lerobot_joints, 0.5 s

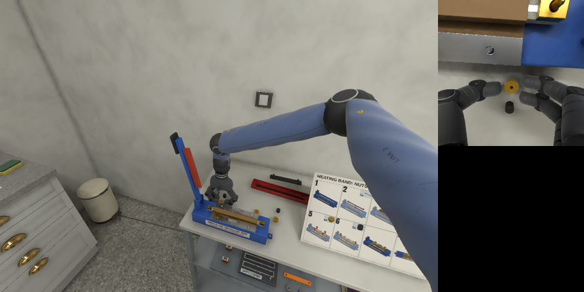R joints 97 4 -121 85 -60 9 92, 779 104 18, 0 0 -100, 18 98 0, 29, tips 0 -26 159, 15 25 160, -15 25 160. Torso joints 727. Camera 147 12 764, 83 14 -54, 16 -99 0
{"j1.pos": 97.2, "j2.pos": 4.3, "j3.pos": -121.4, "j4.pos": 85.2, "j5.pos": -59.9, "j6.pos": 9.1, "j7.pos": 92.1, "grip.pos": 19, "thumb_x.pos": 0.0, "thumb_y.pos": -26.2, "thumb_z.pos": 158.7, "index_x.pos": 15.2, "index_y.pos": 24.9, "index_z.pos": 160.3, "middle_x.pos": -15.2, "middle_y.pos": 24.8, "middle_z.pos": 160.3, "t1.pos": 727.0}

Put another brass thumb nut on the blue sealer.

{"j1.pos": 97.2, "j2.pos": 4.3, "j3.pos": -121.4, "j4.pos": 85.2, "j5.pos": -59.9, "j6.pos": 9.1, "j7.pos": 92.1, "grip.pos": 8, "thumb_x.pos": 0.0, "thumb_y.pos": -17.9, "thumb_z.pos": 158.7, "index_x.pos": 15.2, "index_y.pos": 15.5, "index_z.pos": 160.3, "middle_x.pos": -15.2, "middle_y.pos": 15.3, "middle_z.pos": 160.3, "t1.pos": 727.0}
